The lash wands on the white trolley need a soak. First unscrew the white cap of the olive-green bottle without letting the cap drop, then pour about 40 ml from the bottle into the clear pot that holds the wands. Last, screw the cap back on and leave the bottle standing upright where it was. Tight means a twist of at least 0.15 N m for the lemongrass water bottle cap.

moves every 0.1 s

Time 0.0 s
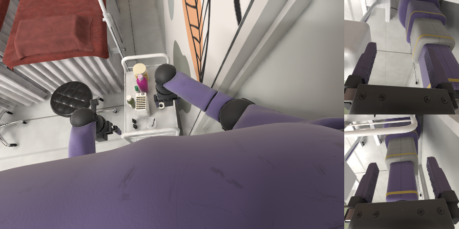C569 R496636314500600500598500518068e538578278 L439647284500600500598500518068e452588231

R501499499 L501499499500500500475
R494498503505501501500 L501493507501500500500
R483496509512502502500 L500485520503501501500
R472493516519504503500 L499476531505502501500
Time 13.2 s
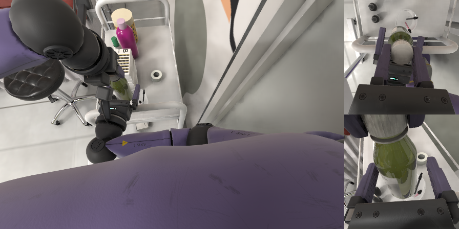C569 R467591307508518598600500492068e519580264 L466575304499594534600500502028e416540266

hold
L501499500
hold
L502499500
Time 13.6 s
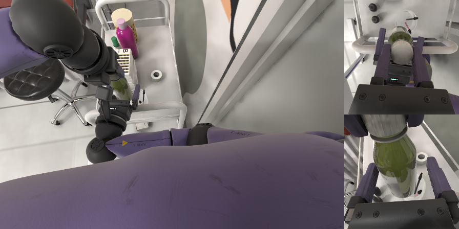C569 R467591307508518598600500492068e519580264 L466575304499594534600500502028e416540266

hold
L501499499
hold
R501499500501500500460
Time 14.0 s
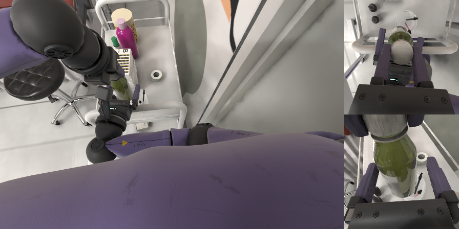C569 R467591307508518598600500492068e519580264 L466575304499594534600500502028e416540266

R500499500501500500460
R499499499500500500460
R500499499500500500460
R501500499500500500460
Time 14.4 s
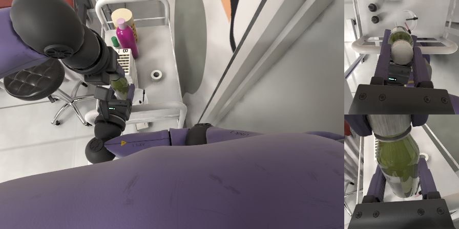C569 R466591307508517598600500492042e518580264 L466575304499594534600500502028e416540266

R502500499500499500490
R502499499500499500490
R501499499500500500490
hold
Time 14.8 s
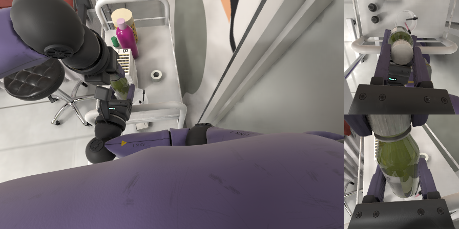C569 R466591307508517598600500492042e519580264 L466575304499594534600500503028e416540266

hold
hold
L501499499500500500515
hold
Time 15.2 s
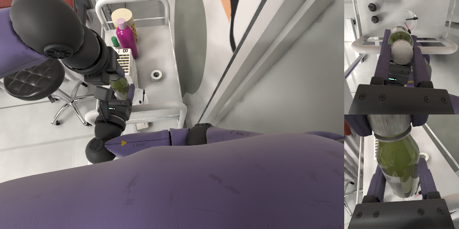C569 R466591307508517598600500492042e519580264 L466575304499594534600500503028e416540266

hold
hold
hold
hold
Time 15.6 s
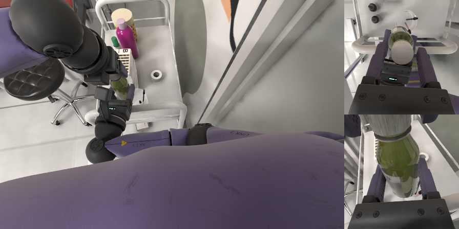C569 R466592307508517598600500492042e519580264 L466575304499594534600500503043e416540266

L502499499497522501500
L503500499494544502500
L502500499493550503500
L502499498493550504500
